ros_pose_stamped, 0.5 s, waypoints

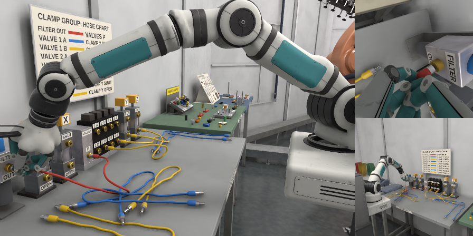R 746 408 124, 48 5 -87, 38 -91 15, 11, tips 0 -6 143, -20 7 93, 18 20 147, -4 7 146, 12 4 124. Base. Camera 158 806 393, 40 -89 -22, -91 -42 1
pose: {position: {x: 0.7463, y: 0.4077, z: 0.1239}, orientation: {x: 0.946, y: 0.207, z: 0.249, w: 0.027}}
gripper: {position: 0.0113}
thumb: {thumb_x: 0.0000, thumb_y: -0.0062, thumb_z: 0.1427}
index: {index_x: -0.0199, index_y: 0.0068, index_z: 0.0931}
middle: {middle_x: 0.0179, middle_y: 0.0202, middle_z: 0.1473}
ring: {ring_x: -0.0039, ring_y: 0.0067, ring_z: 0.1462}
little: {little_x: 0.0125, little_y: 0.0037, little_z: 0.1243}
base: {forward: 0.0000, left: 0.0000, turn_left: 0.000}

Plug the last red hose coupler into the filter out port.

pose: {position: {x: 0.7451, y: 0.4057, z: 0.1281}, orientation: {x: 0.946, y: 0.207, z: 0.250, w: 0.028}}
gripper: {position: 0.0074}
thumb: {thumb_x: 0.0000, thumb_y: 0.0051, thumb_z: 0.1361}
index: {index_x: -0.0200, index_y: 0.0067, index_z: 0.0939}
middle: {middle_x: 0.0150, middle_y: 0.0218, middle_z: 0.1466}
ring: {ring_x: 0.0011, ring_y: -0.0038, ring_z: 0.1386}
little: {little_x: 0.0127, little_y: 0.0036, little_z: 0.1240}
base: {forward: -0.0001, left: 0.0000, turn_left: 0.000}
